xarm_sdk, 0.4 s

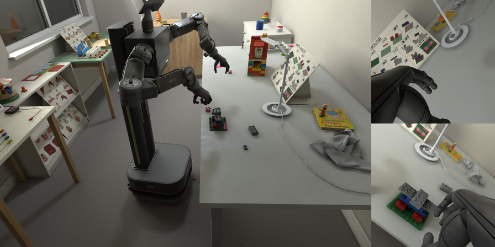R 382 -227 891, -14 8 -99, 98 17 -12, 18, tips 14 18 90, 14 60 91, 5 36 62, -8 34 55, -18 33 50. L 438 192 907, 0 0 -100, -100 -1 0, 52, tips 13 -7 104, 20 -71 105, 6 -72 105, -8 -34 55, -18 -33 50. Base. Camera 587 -1349 1527, -21 81 -55, 97 22 -6
right.set_servo_cartesian([382.4, -227.2, 891.3, -172.9, -5.9, 99.1])
right.set_gripper_position(187)
right.move_thumb(13.7, 18.0, 90.1)
right.move_index(14.2, 60.3, 91.2)
right.move_middle(5.3, 36.4, 62.2)
right.move_ring(-8.4, 33.7, 55.5)
right.move_little(-17.8, 33.0, 50.1)
left.set_servo_cartesian([438.1, 191.8, 907.0, 179.9, -0.2, -89.6])
left.set_gripper_position(546)
left.move_thumb(12.6, -7.2, 104.5)
left.move_index(20.3, -71.3, 105.1)
left.move_middle(5.6, -71.8, 105.5)
left.move_ring(-8.4, -33.7, 55.3)
left.move_little(-17.7, -32.7, 49.8)
base.move(0.0, 0.0, 0.0)

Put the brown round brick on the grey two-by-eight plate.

right.set_servo_cartesian([397.6, -163.0, 891.5, -178.9, -1.0, 100.1])
right.set_gripper_position(186)
right.move_thumb(13.8, 17.5, 90.1)
right.move_middle(5.4, 36.5, 62.0)
right.move_ring(-8.4, 33.8, 54.7)
right.move_little(-17.3, 33.1, 49.6)
left.set_servo_cartesian([438.0, 192.0, 906.9, 179.9, -0.2, -89.6])
left.set_gripper_position(547)
left.move_thumb(12.7, -7.2, 104.5)
left.move_index(20.4, -71.8, 105.3)
left.move_ring(-8.4, -33.8, 55.3)
left.move_little(-17.5, -32.6, 49.9)
base.move(0.0, -0.1, 0.0)
